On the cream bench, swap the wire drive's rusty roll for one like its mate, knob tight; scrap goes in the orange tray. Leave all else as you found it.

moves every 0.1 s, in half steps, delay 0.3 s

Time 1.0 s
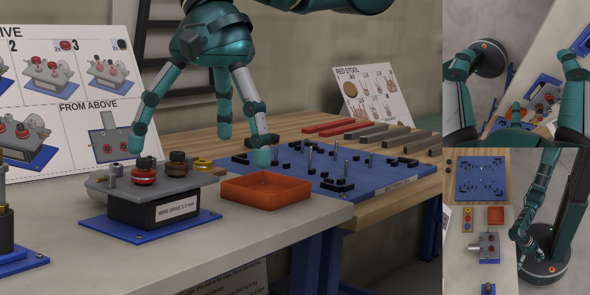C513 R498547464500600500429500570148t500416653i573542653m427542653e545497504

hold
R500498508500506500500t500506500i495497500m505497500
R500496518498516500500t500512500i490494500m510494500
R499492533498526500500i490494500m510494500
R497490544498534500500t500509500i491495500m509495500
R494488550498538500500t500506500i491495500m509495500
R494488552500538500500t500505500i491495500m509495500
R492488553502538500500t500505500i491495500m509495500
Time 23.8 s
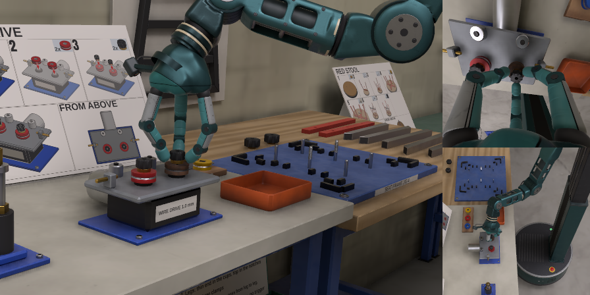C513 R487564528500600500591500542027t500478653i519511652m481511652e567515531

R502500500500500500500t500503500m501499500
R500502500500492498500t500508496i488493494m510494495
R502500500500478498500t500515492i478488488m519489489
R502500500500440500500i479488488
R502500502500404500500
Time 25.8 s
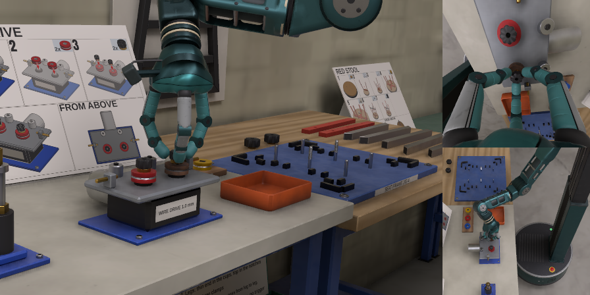C513 R486564528500600500489500599023t500481652i518511653m483510652e548504536

R500500500502618502500t500503501i497498500m503498500
R500500498500616502500i495497500
R500500498500608502500t500504500m504498500
R500500498500574502500t500506500i495497500m504498500
R500500500500538502500t500506500i495497500m504498500
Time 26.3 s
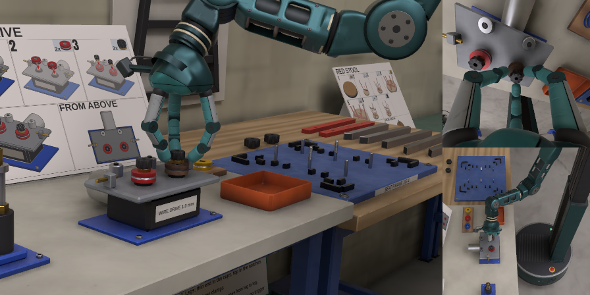C513 R487564528500600500580500559030t500477652i520512653m480512652e565514532

Rt500505500i499499499m504498500
Rt500500499m504498500
R502502500502492498500t500506497i491495496m507496497
R502502500502476498500t500514493i481489490m515491491
R502500500500440498500t500517492i478487488m518490489
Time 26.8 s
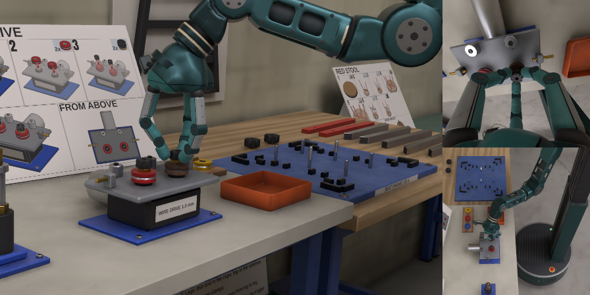C513 R486564528499600500598501517020t500482653i517510653m484509653e570516529

R502500500500404500500
R500500502500386500500t500516492i478487487m518490489
R500500502498382500500t500518490i475485484m520489486
R500500500498382500500t500520489i473484482m523487484
R498500500500382500500t500521489i472483481m524487484
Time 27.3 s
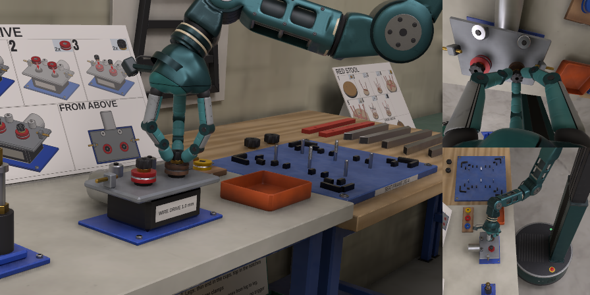C513 R487564528500600501578500562017t500484652i516509653m486508652e567515531

R498500500500382498500t500520489
R498498500500392498500t500514493i479488488m517490490
R498498500498424498500t500504498i494496497m505497497
R498498500500464498500t500499500i501500500m499500500
R498498498500494500500t500499500i501501500
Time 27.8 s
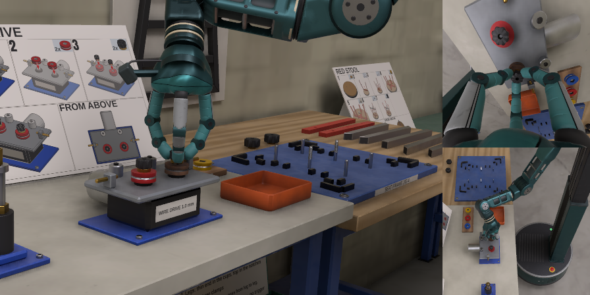C513 R487564528499600500487500599016t500485652i516509653m486508652e552507535

R498500498502520500500t500498500i502501500m499501500
R498500500502560500500t500498500i502501500
R498500502502596500500t500494500i505503500m496502500
R500500502500616500500t500494500m495503499
R502500500498618502500i503502499
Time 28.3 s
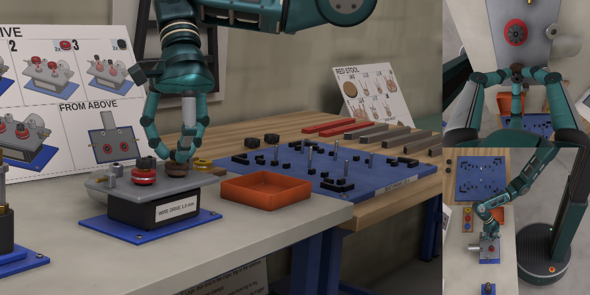C513 R487564527500600500472500596022t500482652i518510653m483510652e546503536

R502500500500618502500m497502500
R502502498500618500500t500503501i496497500m502499501
R500502498500618500500t500504500
R500500500500606502500t500505500m504498500
R500498500501566504500t500506500i495497500m505497500
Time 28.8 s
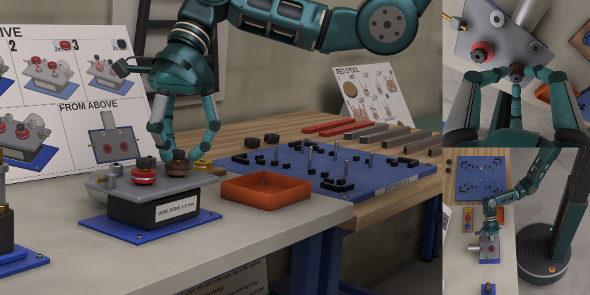C513 R486564528501600500567500575033t500476652i522513652m478512652e562512533

Ri495497500m505497500
R500502500502504500500t500505500i495497499
Rt500500499i499500499m505497500
Rt500506497i492495496m507496497
R502502500500488500500t500514493i482489490m517490490
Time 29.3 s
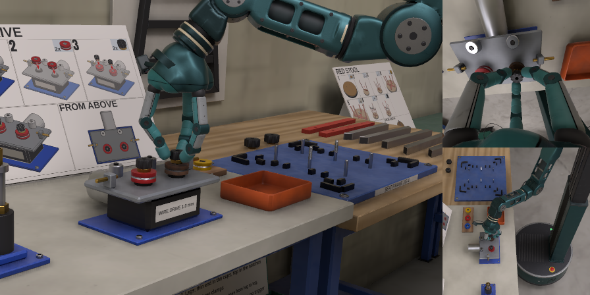C513 R486564528499600500597501523020t500482653i517510654m484509653e569516530

R502502500500448498500t500521490i474485484m523487484
R502500502500408498500t500517492i479488487m518490488
R500500502500388500500i478487486m518489488
R500500502500382500500t500518490i475485484m521488486
R500500502500382500500t500520489i473484482m524486484
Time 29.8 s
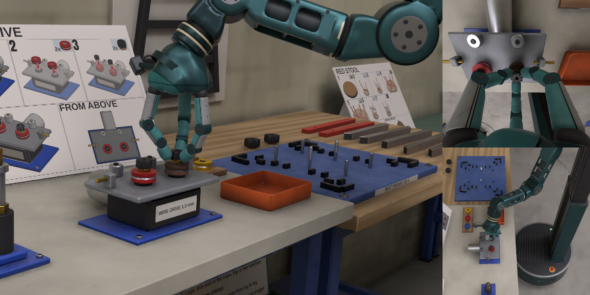C513 R486564528500600500589500545017t500484652i516509653m486508652e568515530

R500500502498380498500t500521488i472484481m525486483
R498498502498380498500
R498498500500390498500t500515493i480488488m518490489
R498498500500424498500t500504498i494496497m506497497
R498498500500462498500t500499500i501500500m499500500
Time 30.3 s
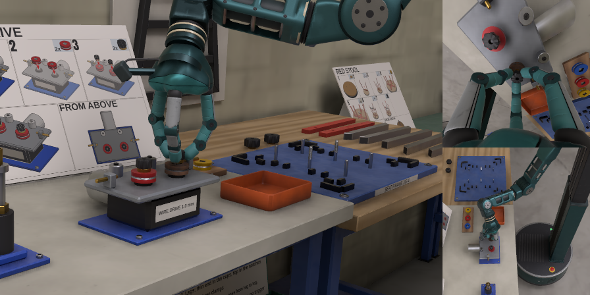C513 R487564528499600500507500600016t500484652i516509653m486508652e555509535

R498500500500494500500t500499500i501501500
R498500500500520500500t500498500i502501500m499501500
R498500500500560500500t500498500i502501500m499501500
R498500500500596500500t500494500i505503500m495503500
R502502500500614500500m495503500
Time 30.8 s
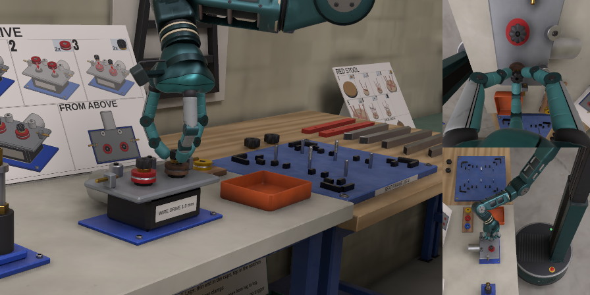C513 R487564528500600500465500594021t500482652i517510653m484509653e546502536

R502500500500618500500i503502500m495503499
R502500500500618500500t500498500m498501500
R502500500500618502500t500504500i496498500m504498500
R502500500500616502500t500505500i495497499m504498500
R500500500500608502500t500505500i495497499m504497500
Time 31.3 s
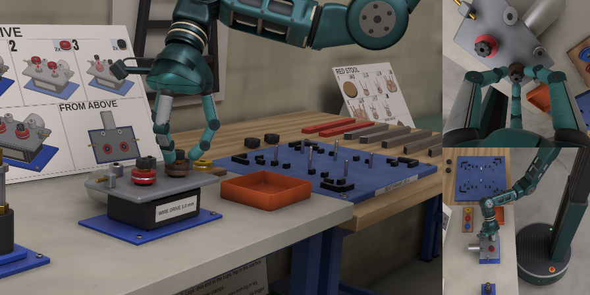C513 R486564528501600500550500587033t500476653i522513653m478512652e558511534

R498500498500574502500t500505500i495497500m505497500
R500500498500538502500t500505500i496498500
R502500500502514500500t500505500i501500500m505497500
R502502500502500498500t500504498i493496497m506497497
R502502500500492498500t500512494i484491491m515492491
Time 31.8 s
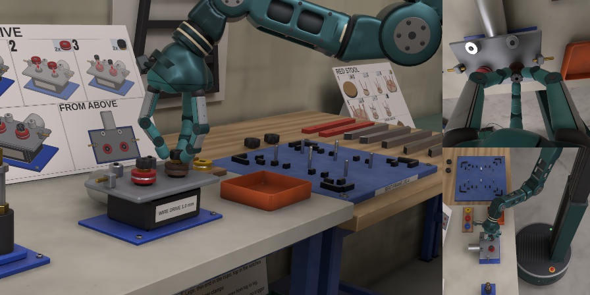C513 R486564528499600500598501521021t500482653i517510653m483510653e569515530

R502500500500478500500t500516490i477487486m520488486
R502500500500440500500t500515492i480489488m518490489
R502498500500404500500t500516491i479488487m520488487
R502498500500384500500t500518490i476486485m523487485
R502498500500382500500t500520489i474485483m525486483
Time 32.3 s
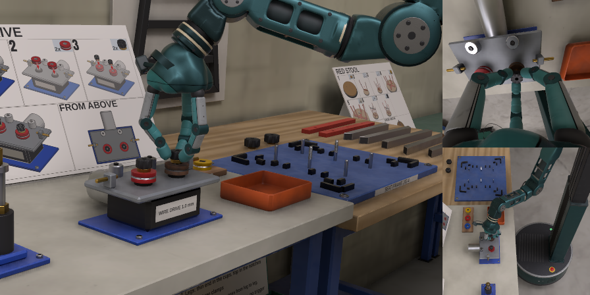C513 R486564528500600500596500528017t500484652i515509652m485508652e569516530

R500498502498380498500
R500498502498382498500
R500498502498382498500
R500498500500392500500t500514493i482489489m519489489
R500498500500424500500t500504498i494497497m506497497
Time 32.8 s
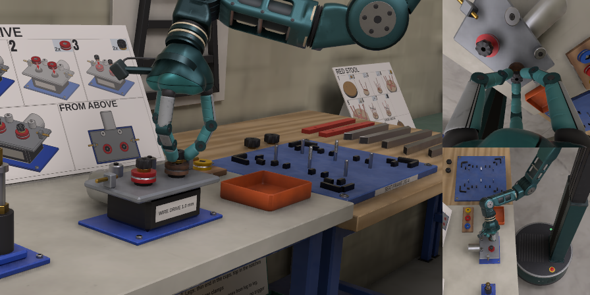C513 R486564528500600500527500596016t500484652i515508652m485509652e558511534

R500498500500462498500t500499500i501500500m499500500
R500498500500494498500t500498500i501501500
R500500502500520500500t500498500i501501500m499501500
R498502502500560500500t500498500i501501500m499501500
R498502502500596500500t500494500i504503500m496502500
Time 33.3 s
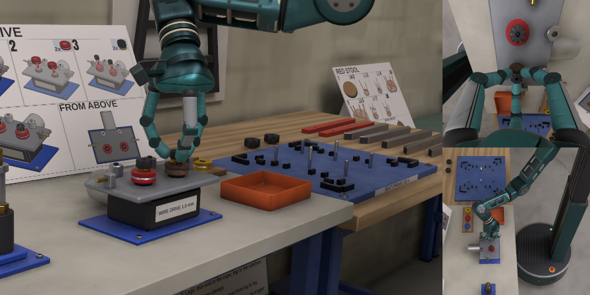C513 R487564528500600500462500593020t500483652i516509652m484509652e546502535

R500500500500616500500m495503500
R502498500500618502500
R502498498500616502500m498501500
R502500498500616502500t500503500i497498500m503498500
R502500498500618500500t500504500i496498500m504497500
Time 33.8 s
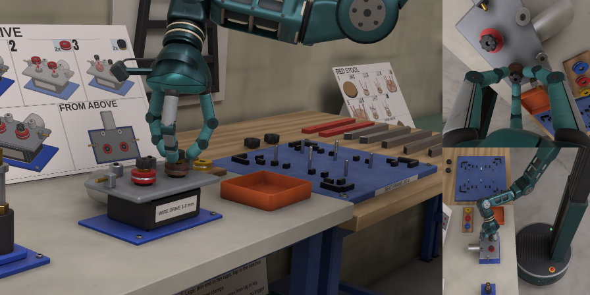C513 R486564528501600500531500595030t500477652i520512652m479512652e555509535

R502500498500610500500i496498500
R500500498500576502500t500504500i496498500m505497500
R500500498500538502500t500504500i496498500m505497500
Rt500504501i499500500
R500500498500500500500t500502500m501500499
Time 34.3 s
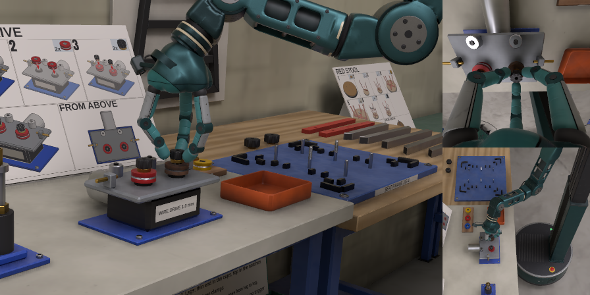C513 R486564528500600500596500527024t500480652i518510653m482510653e568515530

R500502500502492500500t500507497i488493494m511494494
R500502500502478500500t500514492i478487487m520489488
R502500500500440500500
R502500500500404500500
R500500502500386500500t500514492m519489488
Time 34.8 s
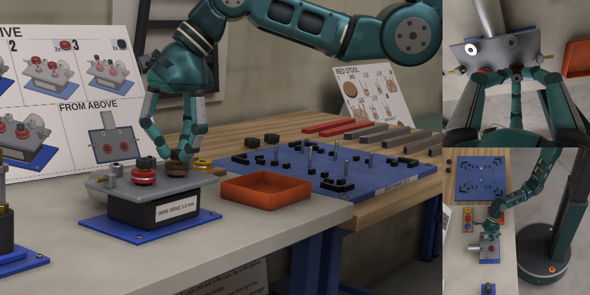C513 R486564528500600500598500521019t500483652i516509653m485509652e569516529

R500500500500382498500t500517491i477487485m521488486
R498500500498382498500t500518490i475485483m524487484
R498500500498382500500t500519489i474485482m525486483
R498500500498382500500
R498500500500392500500i474485483
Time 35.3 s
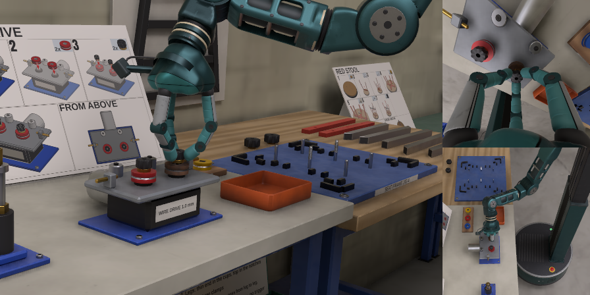C513 R487564528500600501547499588017t500484651i516509652m486508652e562512533

R500498498500426498500
R500498498500462498500
R500496498500486500500
R500496498
R500496498
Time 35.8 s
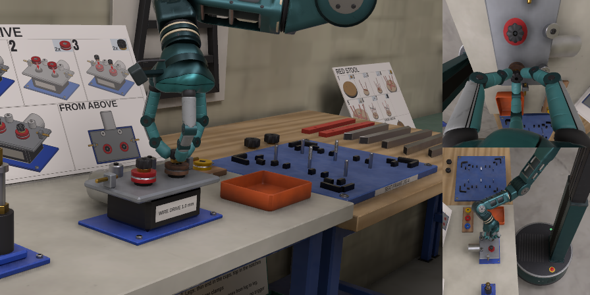C513 R487564528500600499465501594017t500484651i515509652m486508652e546503536

hold
hold
R498498500502502500500
R500494500502508500500
R502486498502516500500
R508480498500526500500t500514493i481489489m518490489
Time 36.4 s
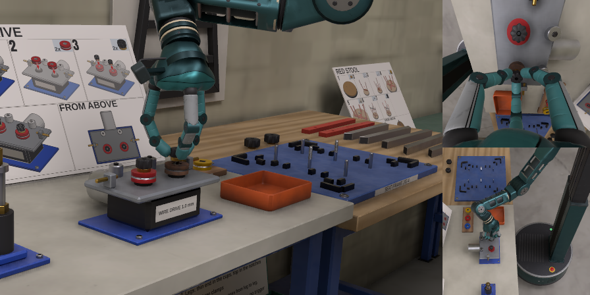C513 R487563528500600499461501592017t500484651i515509652m486508652e545502536

R516478501500530500500t500513494m517490490
R541484502500534502500
R567492500500536500500i482489489
R591504495500530500500t500515492i480488488m519490489
R597516494500520500500t500517491i478487486m521488487
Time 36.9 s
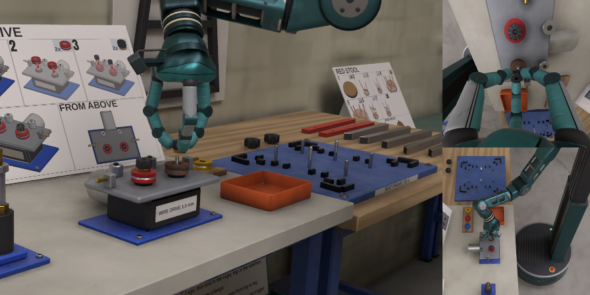C513 R488560527500600500476500597017t500483651i515509652m486508652e549505536

R593540497500504500500t500519490i476485484m523487485
R582562499500490498500t500520489i475485483m524486484
R563582499500488498500t500514493i481488489m518490490
R545592499502492498500i482489489m517490490
R525586501502502500500i482489489
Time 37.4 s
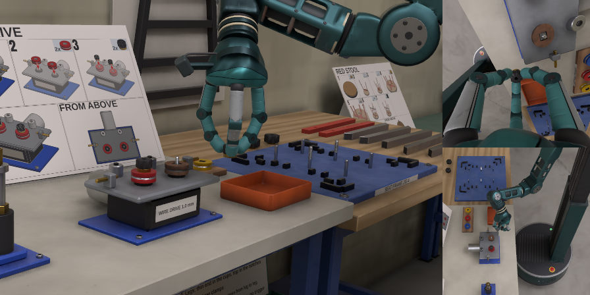C513 R509562527499600500496500600017t500483652i515509652m486508652e572517533

R511572502500508500500t500516492i480487488m520489488
R502550502t500518490i477486485m522487486
R500532500t500515492i481488489m518490489
R498514500500500502500t500505498i493496497m506496497
Rt500499500i501500500m499500500
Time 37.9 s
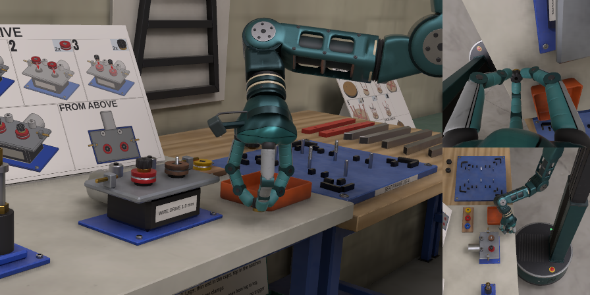C513 R519583527500600500493500600017t500483652i515509652m486508652e582519532

Rt500499500i501501500m499501500
Rt500498500i502501500m498501500
Rt500498500i502501500m498501500
Rt500494500i505503500m494503500
Rt500493500i505503500m494504500
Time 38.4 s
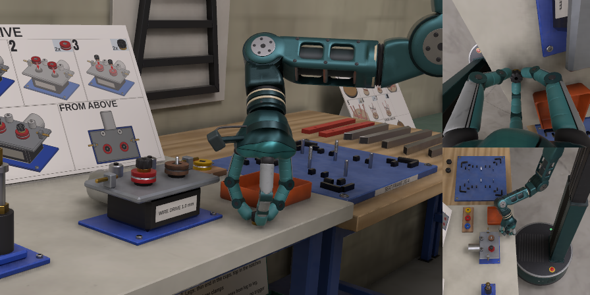C513 R519587527500600500494500600020t500482652i517510652m485509652e582519532

Rt500495500
Rt500499500i501501500m498501500
R500484500t500496500i503502500m496502500
R500462500
R496434501
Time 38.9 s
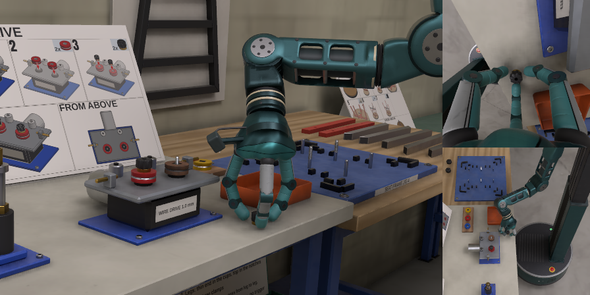C513 R519587527500600500494500600034t500474652i522513652m479512652e582519532

R490412502500498500500
R474402503500504500500
R456402503500516498500
R431422500500516498500
R408448501500502500500
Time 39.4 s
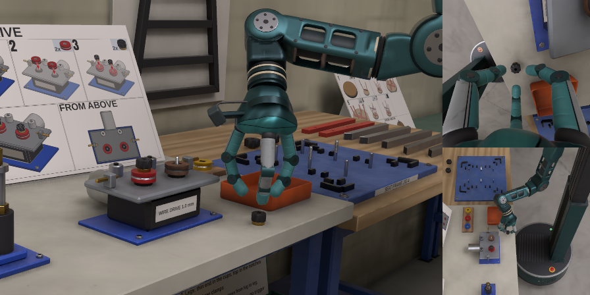C513 R519575527499600500493500600041t500471652i525514652m475514652e583519532

R394480500500484500500
R386502501500474500500
R408526501500478500500
R443542502500488500500
R476550501500494502500
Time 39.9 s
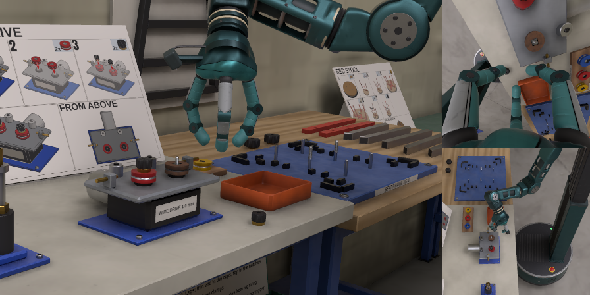C513 R500558527500600500496500600042t500470652i525514652m475515652e563513534

R494540501
R502526500t500504500i496498500m504498500
hold
Ri496498500
Rt500504500i496497500m499500500
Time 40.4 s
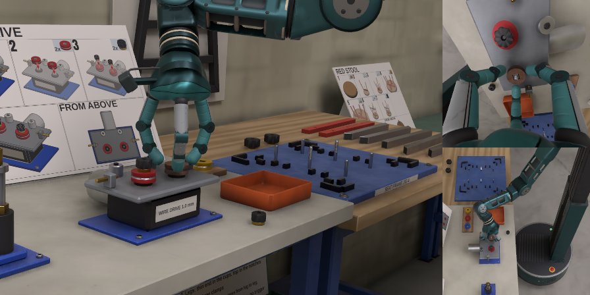C513 R486568528500600500485500599042t500470652i525514652m475515652e549505536

Ri500500499
Rt500501501i501500500
Rt500505498i491495496m510494496
R500492502t500508496i486492494m514492494
R500482502t500509495i485491493m514492494
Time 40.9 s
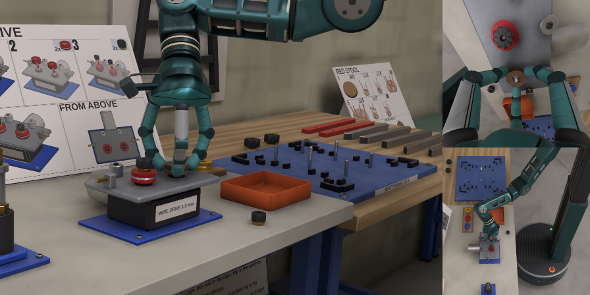C513 R486569528500600500485500599035t500476652i522513652m476514652e549505536

R502466502500502500500t500510495i484491492m515491493
R507452505500506500500t500510496
R525452523500514500500i484491492m516491493
R553464548500526498500t500511496
R573480569500534498500t500513495i481489491m518490492
R579494576500536500500t500514494i479488489m520489490
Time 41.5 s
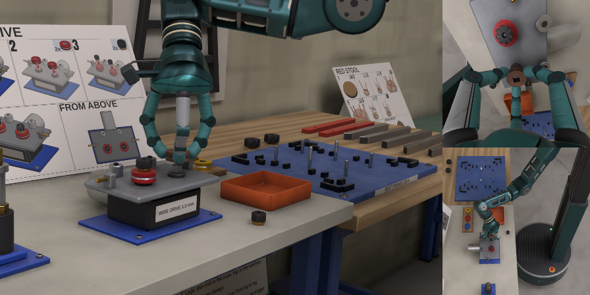C513 R487563528499600500487500599032t500477651i520512652m478513652e550506536

R580504573500536500500t500515493m521488489
R581512567500536500500
R581522565500538498500
R579534567502538498500
R568550563502536498500
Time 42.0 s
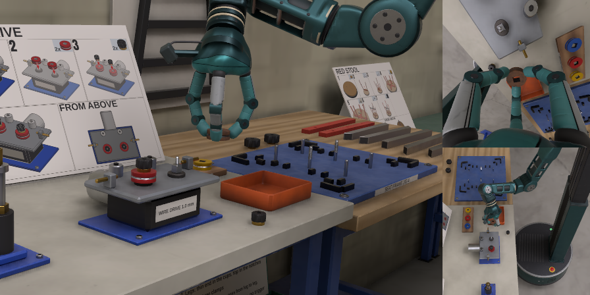C513 R504558544499600500515501599031t500477651i520512652m478513652e568514540

R554564554502534500500
R536568535502530500500
R518558519502522500500
R505536505502512500500
R500516500
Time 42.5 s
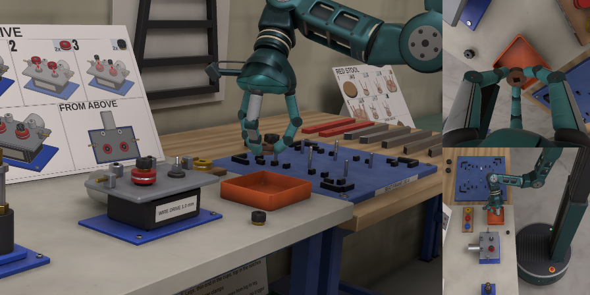C513 R522569560500600499546501589031t500477651i520512652m478513652e584519538

R500502500500502500500
hold
R500498500
R500514498
R500536498
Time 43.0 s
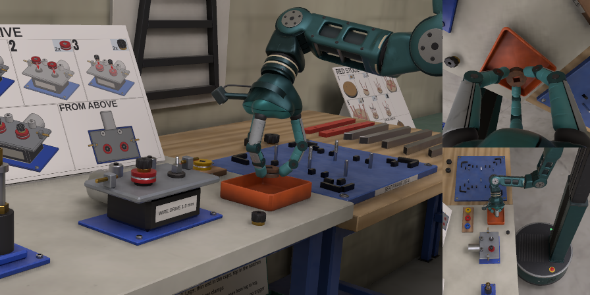C513 R525577562500600500555500583031t500477651i520512652m478513652e587519537

R500544500500498500500
R500540502t500514494i480488489m520489490
R500526502t500507498i490494496m510495496
R500512500t500499500i500500501m500500501
Ri501500500m499500500
